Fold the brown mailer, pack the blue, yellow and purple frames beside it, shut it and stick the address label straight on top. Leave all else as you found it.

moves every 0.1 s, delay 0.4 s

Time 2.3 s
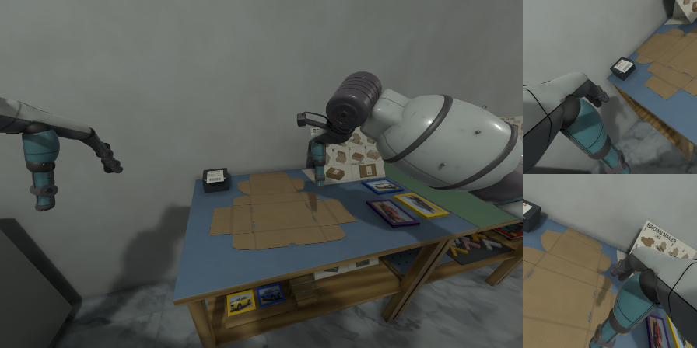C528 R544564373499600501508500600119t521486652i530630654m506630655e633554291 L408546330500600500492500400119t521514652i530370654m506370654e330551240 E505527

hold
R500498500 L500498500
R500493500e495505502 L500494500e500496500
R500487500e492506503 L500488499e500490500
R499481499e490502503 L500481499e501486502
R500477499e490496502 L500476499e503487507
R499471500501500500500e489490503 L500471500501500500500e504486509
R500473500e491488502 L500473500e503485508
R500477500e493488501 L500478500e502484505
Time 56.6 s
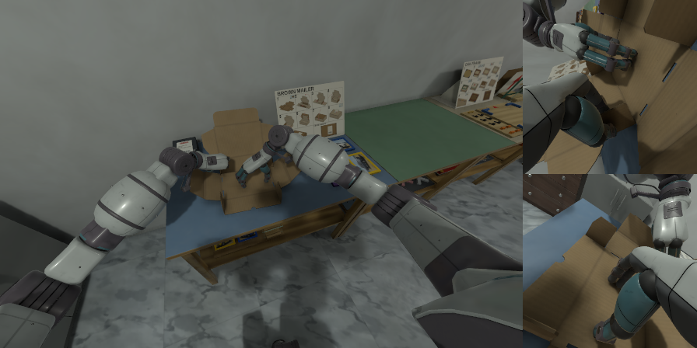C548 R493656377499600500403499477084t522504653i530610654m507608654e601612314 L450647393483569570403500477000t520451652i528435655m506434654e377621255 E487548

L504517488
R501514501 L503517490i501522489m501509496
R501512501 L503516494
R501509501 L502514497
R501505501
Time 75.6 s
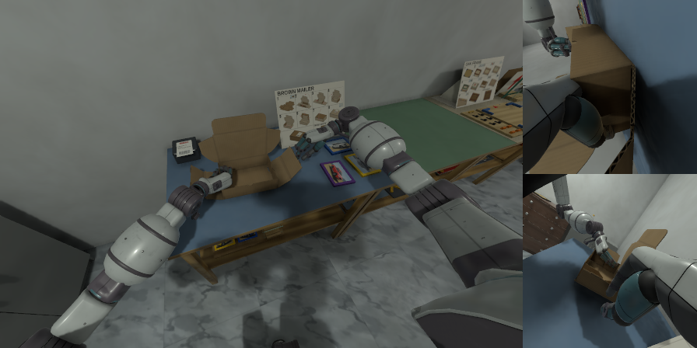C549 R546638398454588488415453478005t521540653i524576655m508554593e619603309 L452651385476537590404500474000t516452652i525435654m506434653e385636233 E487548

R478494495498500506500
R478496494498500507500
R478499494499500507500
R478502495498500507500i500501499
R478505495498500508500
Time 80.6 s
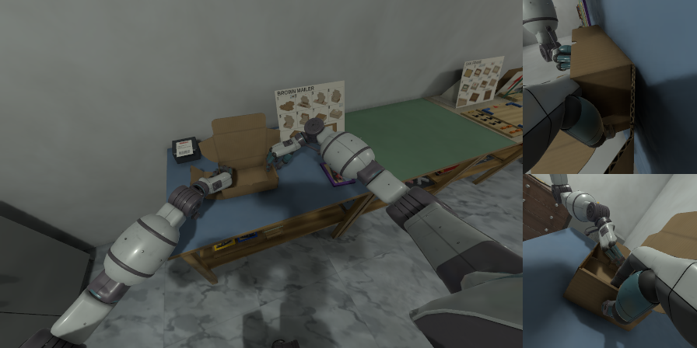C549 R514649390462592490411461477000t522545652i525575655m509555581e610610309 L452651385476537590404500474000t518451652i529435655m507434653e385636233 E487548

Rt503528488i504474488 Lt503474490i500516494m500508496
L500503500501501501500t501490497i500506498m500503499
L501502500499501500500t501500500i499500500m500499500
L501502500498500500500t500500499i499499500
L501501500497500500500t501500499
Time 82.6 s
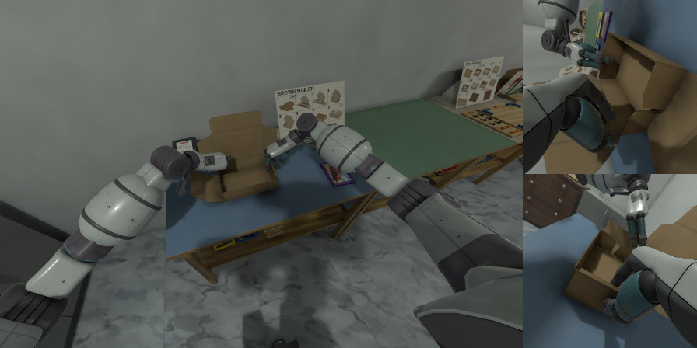C549 R513650391482598496405482476000t523547652i527570653m509556579e610605314 L452634382487578561403503476021t521463654i530422655m505422654e373616254 E487548

L498488491489503494500
L499493494492502496500
L499497498
L500499501498500499500
hold
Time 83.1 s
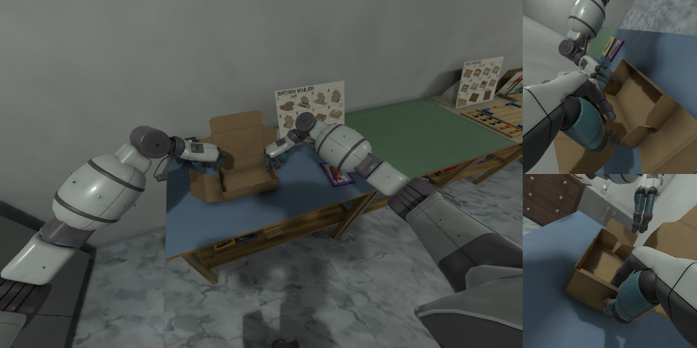C549 R513650391483598496405482476000t523547652i527570653m509556579e610605314 L451626373502591541403511479020t521463654i530422655m505422654e369609258 E487548

hold
hold
hold
hold
L500500501
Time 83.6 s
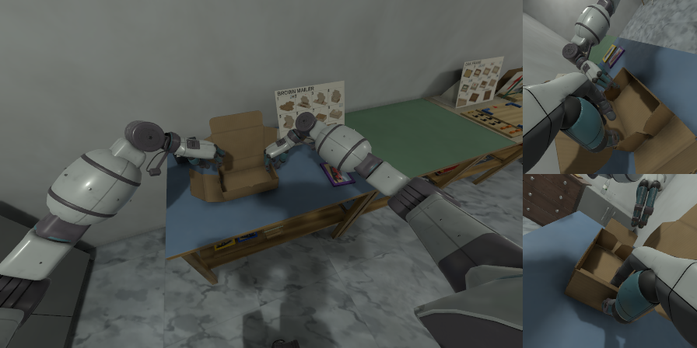C549 R513650391483598496405482476000t523547652i527570653m509556579e610605314 L451624372505593536403513479020t521463654i530422655m505422654e369609259 E487548

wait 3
R500511500t502525490i502476490m500500499
R500512500500498499500t501519493i501482493
R500516499500497499500t500515495i499486495
R499519499500497500500t499512496i497488495
R498521500500497499500t500510497i500490496
R497524500500497498500t501508498i501491497
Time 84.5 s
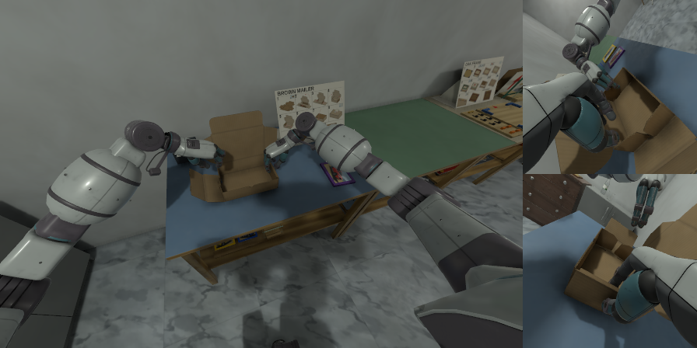C549 R513650391483598496405483475000t523547651i529570654m509556578e610605314 L451624372504593536403513479020t521463654i530422655m505422654e369609258 E487548

R496525500500498495500t501507498i501492498
R496524500500499493500t501507498i501494498
R496525499500499492500
R496526499500499492500t500507499i501495499
R496527499500500492500
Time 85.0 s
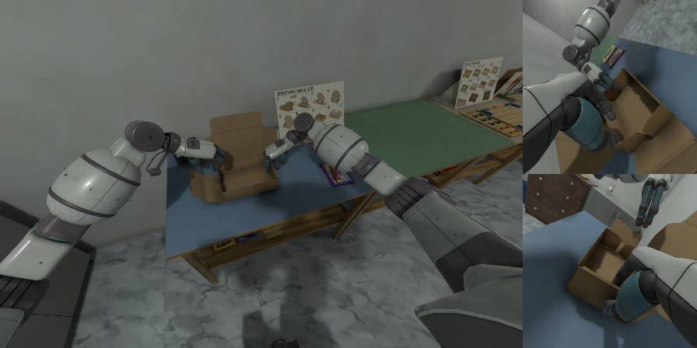C548 R512651391485599497406485470000t522546652i524571653m509556575e608605316 L451624372504593537403513479020t521463654i530422655m505422654e369609259 E487548

R497527499500500492500t500508498
R498527499499500493500i500498499
R498526499498500494500
R499525499498500495500
R500523499
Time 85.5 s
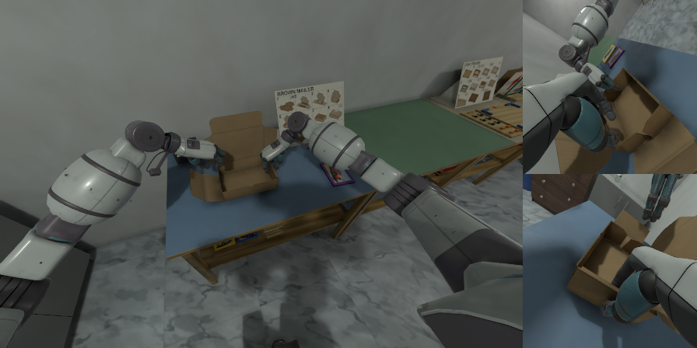C548 R511652391497600502405498470000t522542653i525568653m509555572e607603318 L451624372504593537403513479020t521463654i530422655m505422654e369609259 E487548

R501519499
R501514500496500501500
R502508500496500502500
R502504500496500503500t501511497
R501503500
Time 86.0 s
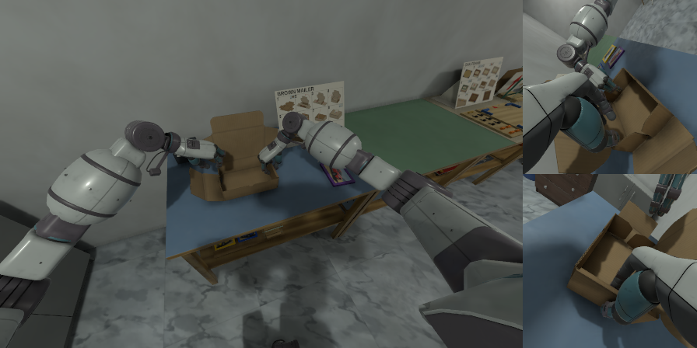C548 R511653391503600504405504470000t522541653i525567652m509555572e606602319 L451624372505593536403513479020t521463654i530422655m505422654e369609259 E487548

R501502500
hold
R500503500
Ri501497499
hold
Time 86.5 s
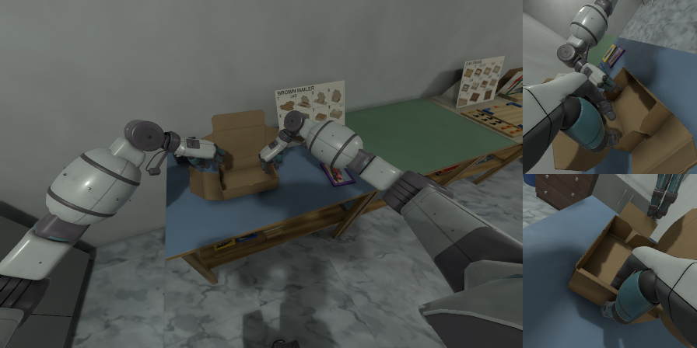C549 R512652390501600501405501469000t521542653i525568653m509556575e607602317 L451624371504593536403513479020t521463654i530422655m505422654e369608258 E487548

hold
Ri500497499 Lt500501500i500497500
Lt500512502i499485503m501508495
Lt500530502i496467502m502522472
Lt500543500i494458499m502521454
Lt501535498i493467496m502511452
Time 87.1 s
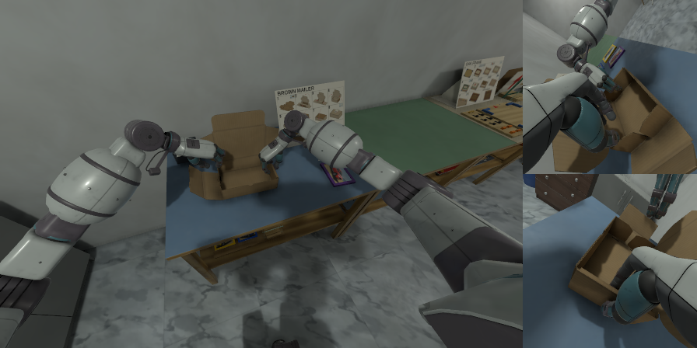C549 R512652390501600501405501470000t521542653i525569653m509556576e606602318 L451624372504593536403513479021t521463654i530422655m505422654e369608258 E487548

Lt500523495i495481495m501504471
Lt500510497
Lm500501494
hold
Rt500507498m500500502 Lt500496501i500502500m500499497
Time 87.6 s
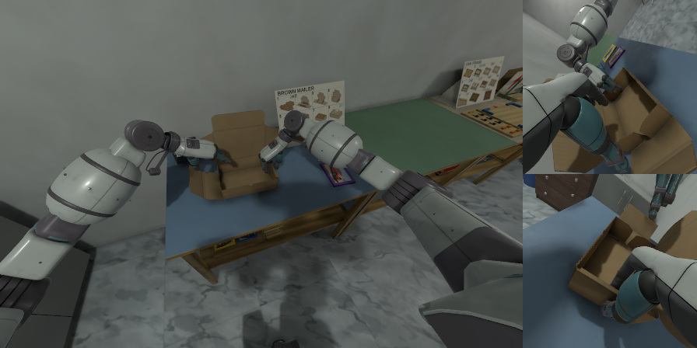C549 R512652390501600501405501470000t521542653i525569653m509556576e606602318 L451624372505593536403513479079t522509653i522374654m508445599e369608258 E487548

R501503500t500502500i500499500m500500501 L498501500t500492501i500505500
R501502500t500499500i500501500 L496502500499500499500t500489501i499507500
R502500500499501501500 L491502499498500498500t500489501i499506499
R502498501499502501500t500499500i500501500 L488502498497500497500t500489500
R502495501i500502500e504495501 L486501497497500496500t500489500i500505499
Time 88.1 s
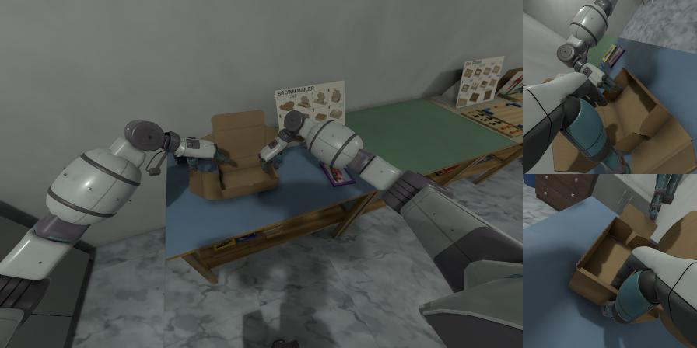C549 R512652390501600501405501470001t521542653i525569653m509557576e606602317 L451624371505593536403513479072t521507653i522383656m508446593e369608258 E487548

R501491501500501500500t500497499i499504500 L485502497496500496500t500489500i500507500
R501486500500501500500t500493500i498509501m500500502 L484502497496500496500t500490500i500509500
R500481500t500493500i498510502m500498509 L485503497496500496500t500489500i500510500
R498475500i499508501m500496509 L485503497497500497500t500490500i500509500
R494472499i499505501m500499506 L485502497497500497500t500491500i500509500
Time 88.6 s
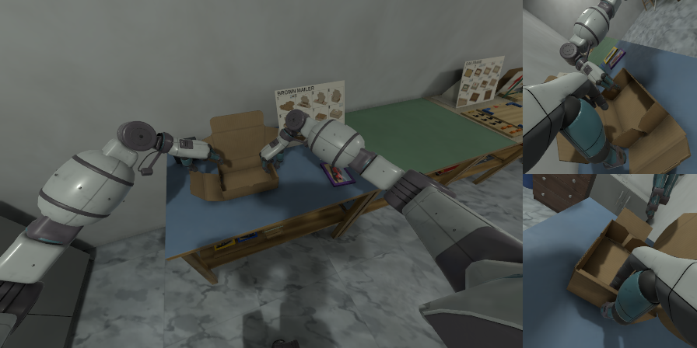C549 R512650390500600500404500471004t521540653i525571653m509556577e608600318 L445624370510594532404517479053t521492653i521391655m508446593e367608255 E487548

R485476495m500500503 L484502497496500497500t500491500i501510500
R475484492m500500503 L484503497496501496500t500491500i501511500
R468496491m500500503 L485503497496501496500t500491500i501511500
R467507491m500500503 L485503497496500496500t500490500i501511500
R473520492m500500503 L485502497496500497500t500490500
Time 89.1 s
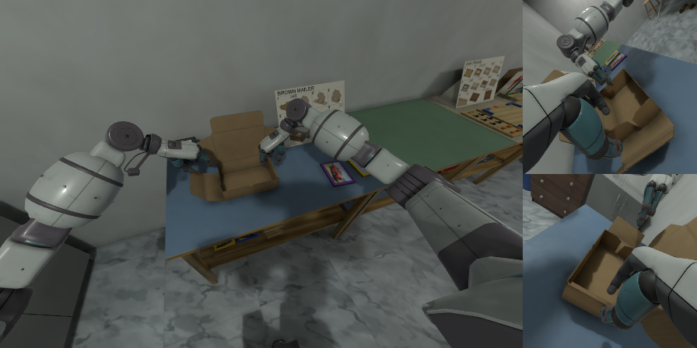C549 R510638389500600500404500472015t521533653i523583655m509554586e608597320 L438625368515595526405521478031t521477653i521406655m508446593e364608252 E487548

R482529494m500500503 L485502497497500497500t500495500i501507500
R490534496m500501503e493511496 L485502497497500497500t500496500i501505500
R494534497 L485502497496500497500t500498499i500504499
R497529499 L485502497496500496500t501490497i502510497m500500497
R498523500 L485502497496500496500t500498500i500501500m501500500
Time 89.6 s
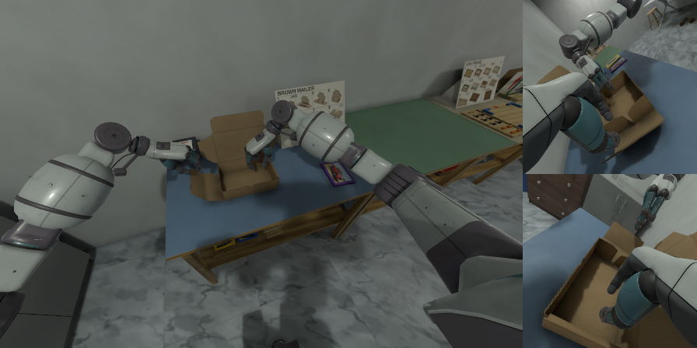C549 R496643385500600500404500472015t521533653i523583655m509553591e600601321 L430626366522595520406526477010t521463654i523420655m508446593e363607250 E487548

R499517500 L484503497496500497500t500497499i500503499m500500499
R500514499 L485502498497500497500t500495499i500506499m500500497
R500511499i500501500 L486502497497500497500t500502501i500497501m500500501
R501512500 L487503498496500497500m500500502
R501513500 L490503500497500497500i499493501
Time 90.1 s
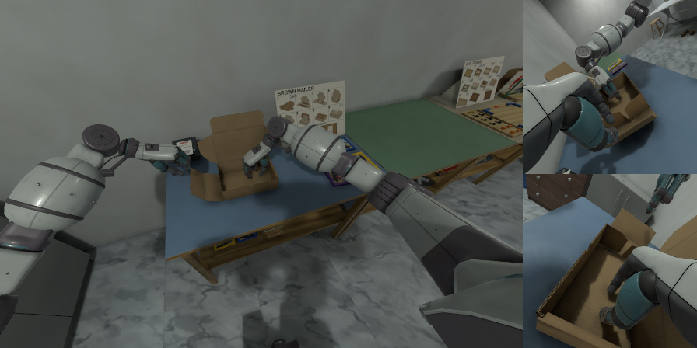C549 R494656385500600500404500472015t521533653i523582655m509554593e598606319 L423627364528595514408531475002t522458652i524427654m509446592e362607248 E487548

Ri500502501 L493502501
Ri500503501
R501512500500500499500
hold
Ri499504501
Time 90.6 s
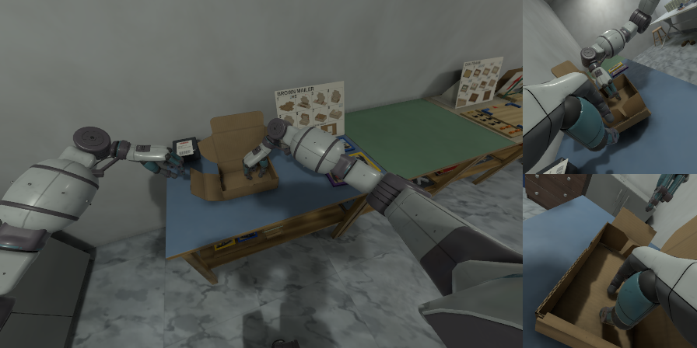C549 R493656386499600500404499472015t521532653i523582654m509554593e597606320 L417628363533594510410534474005t522460653i524424655m509446593e362607248 E487548

Rt501501500
hold
Ri499505501 L500501502
L499504502
L499508501500500498500
L499514500500500497500
Ri499506501 L499520500501500496500
L499523500501500495500
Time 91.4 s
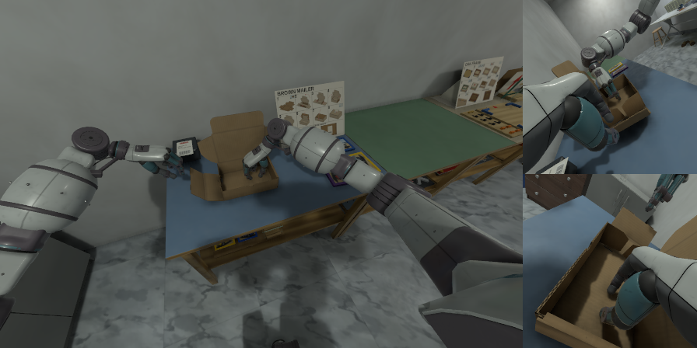C549 R493656386499600500404499472015t521533653i523582654m509554593e597606320 L417628363533594510410534474005t522460653i524424655m509446593e361607248 E487548

Ri499506502 L499524500501499495500
L502520501501499496500
L506515503501499496500e504508497
Ri499507501 L513508505501500496500e505506501
Ri499508501 L517502506501500497500
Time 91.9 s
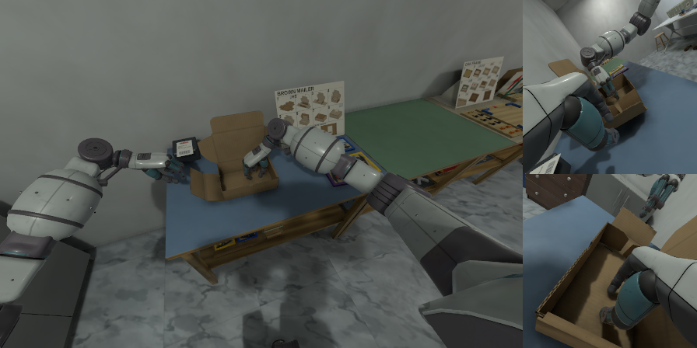C549 R493656386499600500404499472015t521533653i523582654m509554593e597606320 L417637363539591512413541474005t522460653i524424655m509446593e364612244 E487548

L519495507501500497500
L518493507501500496500
Ri499508502 L518491507502500495500
Rt501499501 L519491508502500495500i500500501
L520492508501500495500
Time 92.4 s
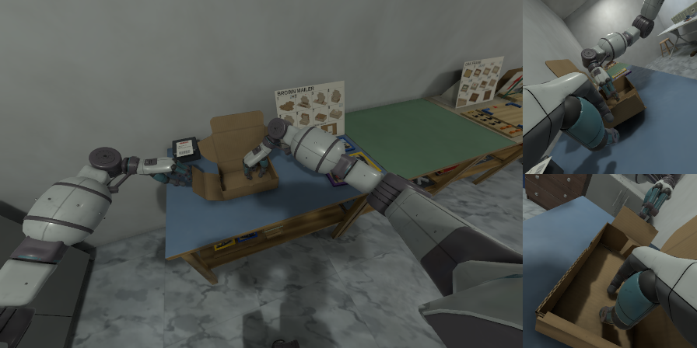C549 R494656386499600500404499472014t521533653i523582655m509554593e597606320 L424639364545588514416547475005t522460653i524424655m509446593e367616245 E487548

Ri498509501 L521493508501500494500
Ri498509501 L521495508502500494500i500499500
R500513499t500498500 L521498508502500494500
L521501508502500493500
Ri498509502 L522505508502500492500
